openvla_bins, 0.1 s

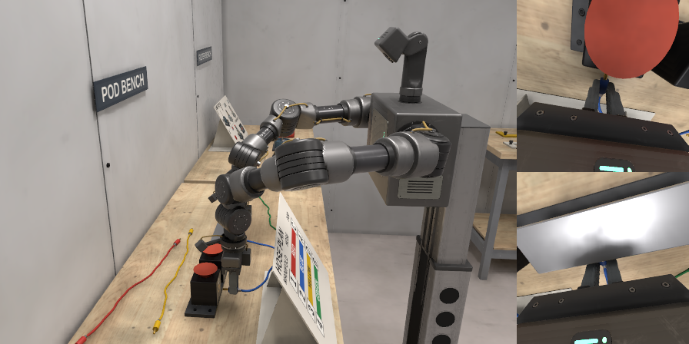R -67 217 1450, 0 95 33, 8 -33 94, 13. L -66 311 1181, -1 94 33, 8 -33 94, 13. Base. Camera 733, 0 -94 -33

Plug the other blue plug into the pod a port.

129 128 128 128 128 128 1 128 128 128 128 128 128 0 128 128 128
